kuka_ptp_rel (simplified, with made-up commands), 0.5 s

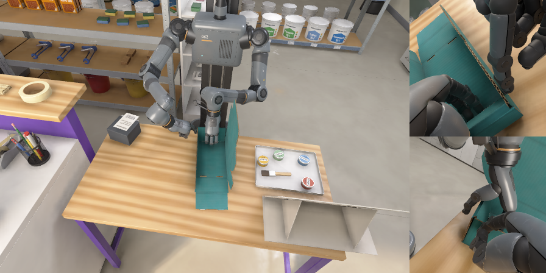R joints 49 33 -32 77 91 -95 -51, 569 -108 863, -24 -3 -97, -10 99 0, 0, tips 35 77 95, 29 108 121, 6 40 65, -13 38 59. L joints 32 13 -41 101 16 -104 60, 529 16 830, -31 -5 -95, -94 -14 32, 52, tips 17 -12 124, 27 -81 125, 6 -81 124, -16 -81 121. Torso joints 611. Base. Camera 1391 76 1752, -68 -6 -73, -13 99 3

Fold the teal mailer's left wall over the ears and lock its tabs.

R: PTP_REL {A1 -0.11, A2 0.09, A3 0.04, A4 0.29, A5 0.00, A6 0.01, A7 0.13}
R: SET_index({index_x 0.5, index_y 1.4, index_z -0.7})
L: PTP_REL {A1 -0.07, A2 0.02, A3 -0.02, A4 0.18, A5 -0.05, A6 -0.07, A7 0.03}
L: GRIP(45.4)
L: SET_thumb({thumb_x 0.1, thumb_y -6.7, thumb_z 0.0})
L: SET_index({index_x -1.0, index_y 5.5, index_z -0.6})
L: SET_middle({middle_x 0.0, middle_y 1.0, middle_z -0.3})
L: SET_ring({ring_x 0.4, ring_y 2.5, ring_z -0.1})
